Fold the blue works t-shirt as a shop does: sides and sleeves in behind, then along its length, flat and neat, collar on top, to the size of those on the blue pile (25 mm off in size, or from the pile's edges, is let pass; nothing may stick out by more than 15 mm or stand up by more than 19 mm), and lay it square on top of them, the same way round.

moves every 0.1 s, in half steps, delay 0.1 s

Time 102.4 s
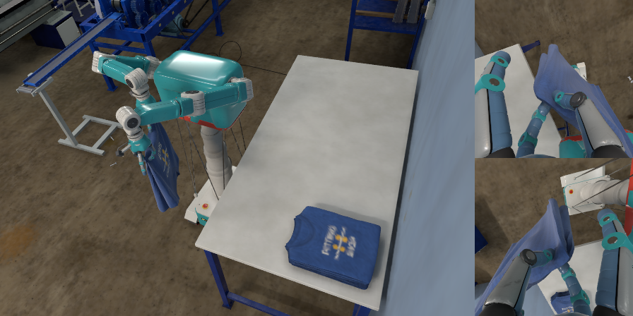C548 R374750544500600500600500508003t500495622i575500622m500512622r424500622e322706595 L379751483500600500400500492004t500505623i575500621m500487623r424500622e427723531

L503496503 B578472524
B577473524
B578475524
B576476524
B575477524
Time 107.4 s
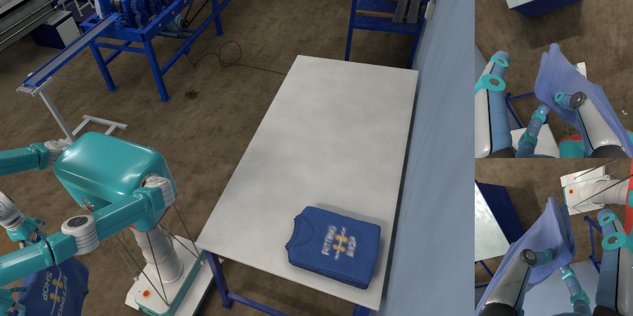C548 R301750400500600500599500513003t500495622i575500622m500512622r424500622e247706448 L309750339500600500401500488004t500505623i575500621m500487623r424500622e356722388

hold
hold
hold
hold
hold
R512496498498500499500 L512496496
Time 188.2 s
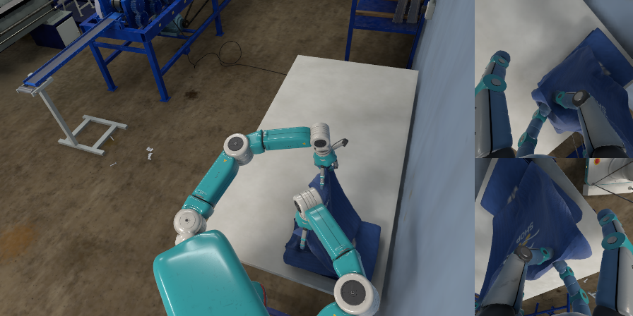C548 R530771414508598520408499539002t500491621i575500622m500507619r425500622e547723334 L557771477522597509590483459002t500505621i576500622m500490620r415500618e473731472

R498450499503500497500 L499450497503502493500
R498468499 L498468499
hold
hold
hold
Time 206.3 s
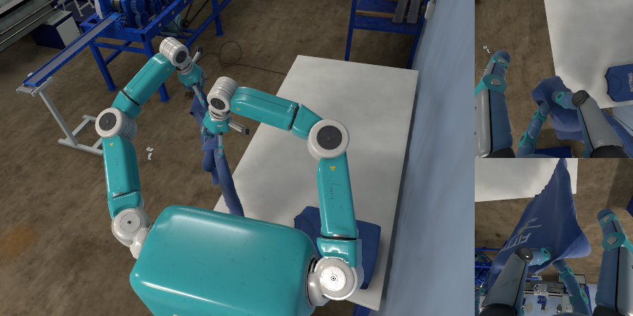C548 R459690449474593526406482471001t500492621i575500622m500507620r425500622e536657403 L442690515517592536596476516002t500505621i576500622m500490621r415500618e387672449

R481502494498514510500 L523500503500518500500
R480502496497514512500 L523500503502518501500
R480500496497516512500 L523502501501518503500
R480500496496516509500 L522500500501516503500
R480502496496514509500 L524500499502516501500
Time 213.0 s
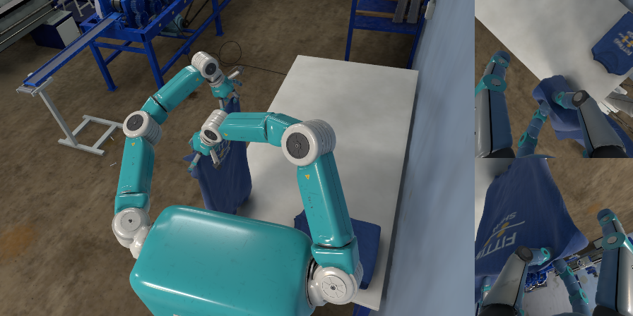C548 R444709450459583537417449523001t500492621i575500622m500506620r425500622e523643389 L471709513532592523587481455002t500505621i576500622m500490621r415500618e404682454

R526526485e504486484 L526528485
R530530484e504486484 L530528484501502498500
R535532482498500499500e503488486 L534532481499502497500
R535532482497502497500e503490488 L533534483497502497500
R533534483e501494492 L533534483498502495500
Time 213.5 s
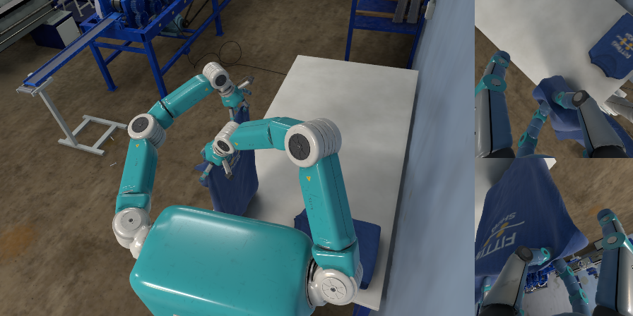C548 R453718446459583537417449524001t500492621i575500622m500506620r425500622e524639385 L479718509533592522587480455002t500505621i576500622m500490621r415500618e406687455

R533534483499500497500e501494492 L533532483
R534532481496500498500e500496494 L533532483500502496500
R535532482496502498500e502498496 L535532482498502495500
R535534484497502497500e503498499 L535534482498502495500
R535534484e502500501 L533534483
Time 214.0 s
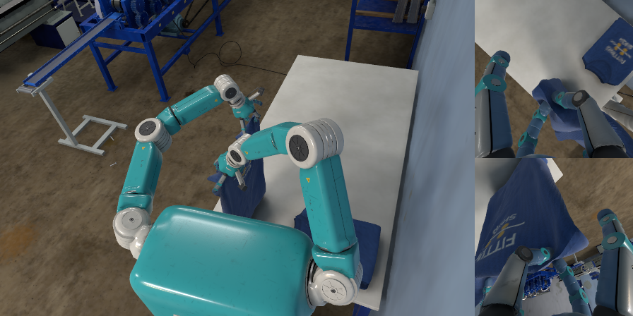C548 R462728442461585535417451526001t500492621i575500622m500506620r425500622e524638383 L489728505537591520585475454002t500505621i576500622m500490620r415500618e409693456

R533534483497500497500 L533532483500502496500
R534534481 L533532483498502495500
R534534481499500497500 L533534483
R533532483497500497500 L532532485500500496500
R532532485 L533530483498502495500
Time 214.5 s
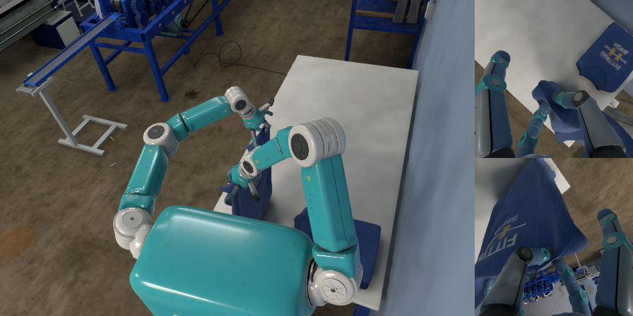C548 R472738438463587533416454527001t500491621i575500622m500506620r425500622e526639385 L498738501541590518583472453002t500505621i576500622m500490620r415500618e414698456

R530530484499502497500 L530530484498502495500
R531530482 L530528484
R530530484499500497500 L530528484500502496500
R530530484499500497500 L530530484498502495500
R530528484500502496500 L529530486
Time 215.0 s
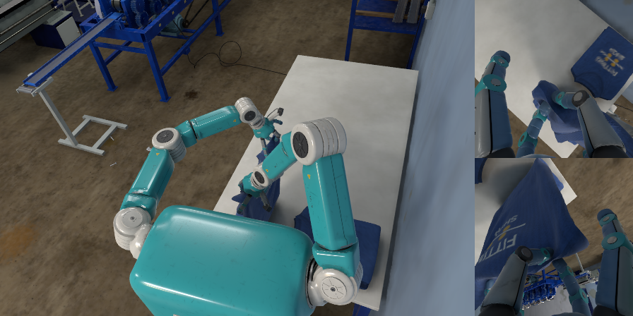C548 R481748435465588532415456528001t500491621i575500622m500506620r425500622e527641388 L507748497544588516582468452002t500505621i576500622m500490620r415500618e420704455

R530530484 L529530486500502496500
R530530484499500497500 L531530482498502495500
R531530482497500497500 L530530484
R530530484 L530528484500502496500
R530530484499500497500 L530528484500502496500
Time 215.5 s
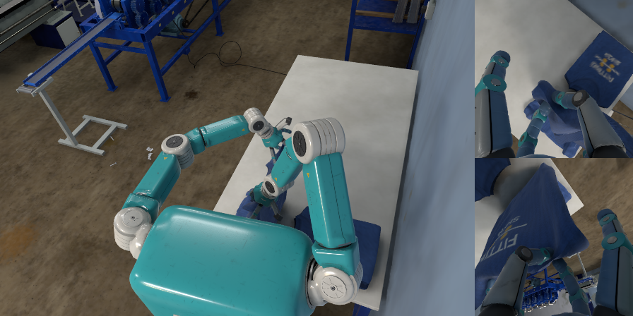C548 R489757431468589531414459529001t500491621i575500622m500506620r425500622e527644391 L516757494548587514580464452002t500505621i576500622m500490620r415500618e426710453

R530530484499500497500 L530530484498502495500
R533532483499502497500 L532532485
R533532483 L533532483497500497500
R533532483499500497500 L533530483
R533532483 L532530485497502497500
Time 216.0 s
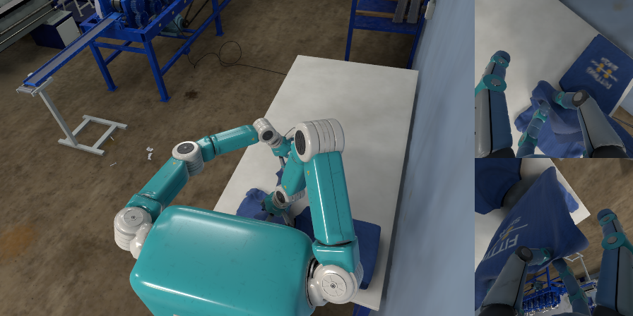C548 R498767427470590531413461530001t500491621i575500622m500506620r425500622e529649396 L525767490551585511578460451002t500505621i576500622m500490620r415500618e434716450

R533532483501500498500 L532532485
R533532483 L533532483497500497500
R533532483499500497500 L535532484497500497500
R533534483e533534524 L534530486497502497500
R532532485499502497500e553536524 L532528485
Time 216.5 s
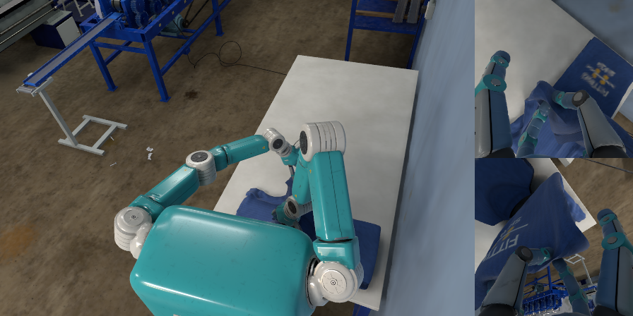C548 R507777423471591530412462530001t500491621i575500622m500506619r425500622e532656402 L534777486553584508576457452002t500505621i576500622m500490620r415500618e445721443

R522518489e538522513 L520516489
R507502494501500498500e512506503 L507502494500500500500
L496496500
hold
hold
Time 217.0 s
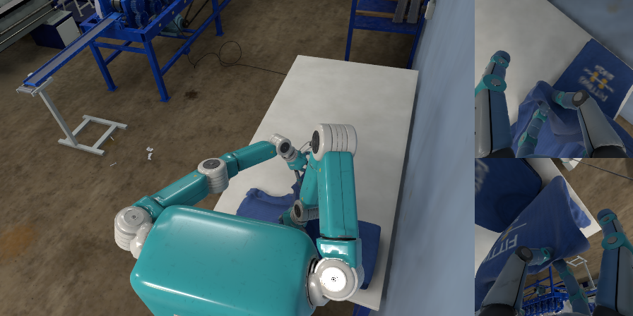C548 R512782421473591530412464531001t500491621i575500622m500506619r425500622e540661405 L538781484554584507575455452002t500505621i576500622m500490620r415500618e454722436

hold
hold
hold
hold
hold
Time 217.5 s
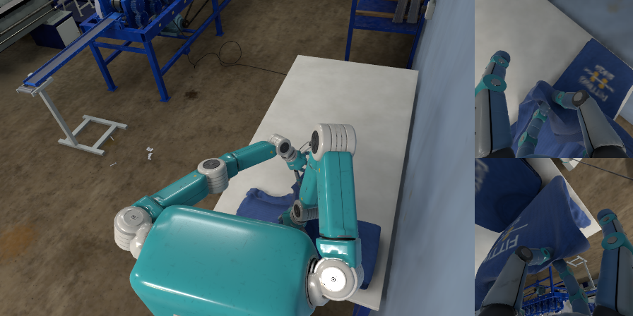C548 R512782421473591530412464531001t500491621i575500622m500506619r425500622e540661405 L538782484554584507575455452002t500505621i576500622m500490620r415500618e454723436

hold
hold
hold
hold
hold
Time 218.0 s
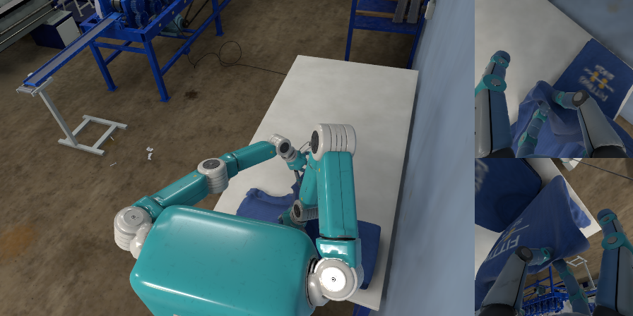C548 R512782421473591530412464531001t500491621i575500622m500506619r425500622e540661405 L538782484554584507575455452002t500505621i576500622m500490620r415500618e454723436

hold
hold
hold
hold
hold
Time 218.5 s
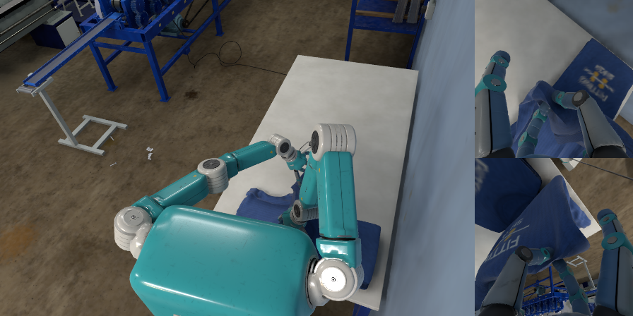C548 R512782421473591530412464531001t500491621i575500622m500506619r425500622e540661405 L538782484554584507576455452002t500505621i576500622m500490620r415500618e454723436

hold
hold
hold
hold
hold
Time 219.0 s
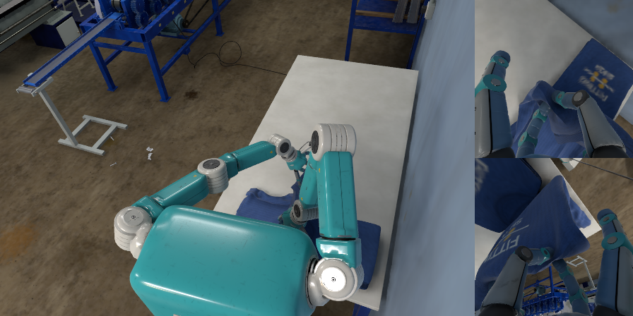C548 R512782421473591530412464531001t500491621i575500622m500506619r425500622e540661405 L538782484554584507576455452002t500505621i576500622m500490620r415500618e454723436

hold
hold
hold
hold
hold
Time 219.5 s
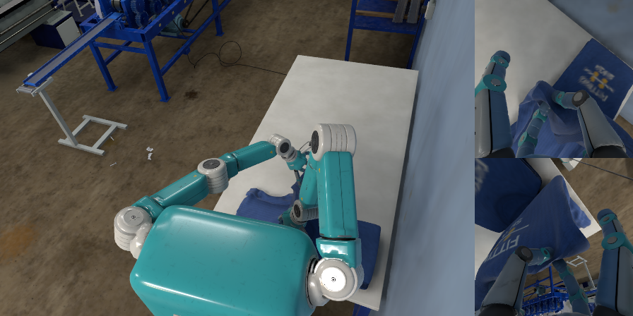C548 R512782421473591530412464531001t500491621i575500622m500506619r425500622e540661405 L538782484554584507576455452002t500505621i576500622m500490620r415500618e454723436

hold
hold
hold
hold
hold
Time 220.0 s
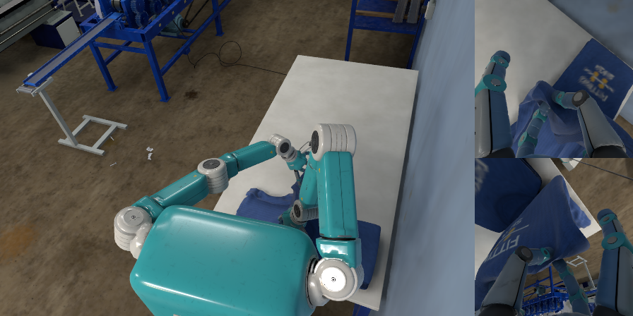C548 R512782421473591530412464531001t500491621i575500622m500506619r425500622e540661405 L538782484554584507576455452002t500505621i576500622m500490620r415500618e454723436

L499494497
Re502498496 Le496504505
R499494497e503498493 Le493508508
Re503498488 Le492510510
Re503500486 Le491510511
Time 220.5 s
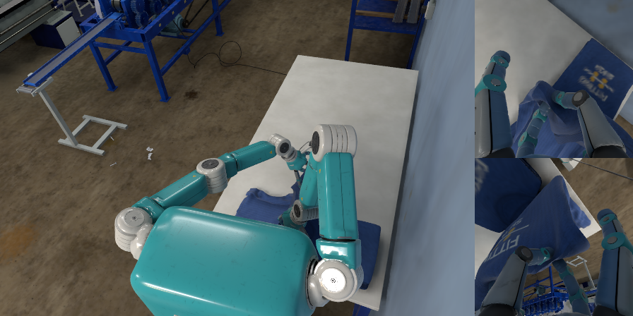C548 R512781421473591530412464531001t500491621i575500622m500506619r425500622e540661405 L538782484554584507576455452002t500505621i576500622m500490620r415500618e453723437

Re505500483 Le488512513
Re506500481 Le488514513
Re505502478 Le491516511
Re505502476 Le491516511
Re507502473 Le491516511
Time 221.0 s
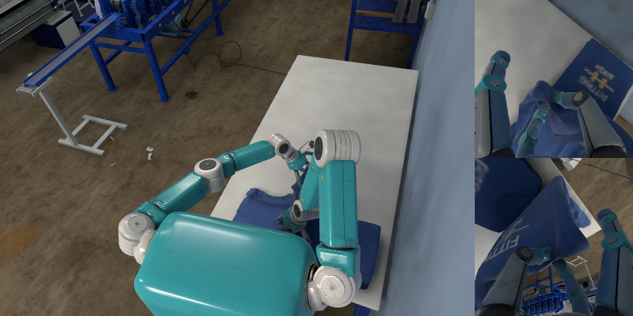C548 R512781421473591530412464531001t500491621i575500622m500506619r425500622e541662400 L538782484554584507576455452002t500505621i576500622m500490620r415500618e450727440

Re508504469 Le491518511
R499496497499500502500e509506467 Le492520510
R498494499e510506465 L499494497e494520509
Re510508465 Le495518507
Re510510465 Le495518507
